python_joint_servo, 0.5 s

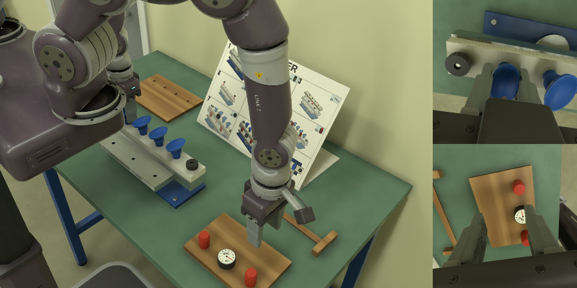R joints 64 35 38 96 0 11 -155, 211 -495 173, 0 0 -100, -100 0 0, 50. L joints -36 28 53 102 1 -3 35, 267 36 147, 0 0 -100, 0 -100 0, 32. Torso joints 938. Base. Camera -219 -786 838, 54 53 -65, 70 -71 0
right.servo_j([1.116, 0.612, 0.656, 1.681, 0.007, 0.193, -2.697])
right.gripper.move(0.050)
left.servo_j([-0.635, 0.482, 0.930, 1.787, 0.025, -0.060, 0.615])
left.gripper.move(0.032)
torso.move(0.938)
base.move(0.000, 0.000, 0.000)

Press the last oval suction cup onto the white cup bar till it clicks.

right.servo_j([1.115, 0.613, 0.656, 1.680, 0.007, 0.191, -2.697])
left.servo_j([-0.635, 0.481, 0.927, 1.788, 0.026, -0.055, 0.614])
left.gripper.move(0.044)
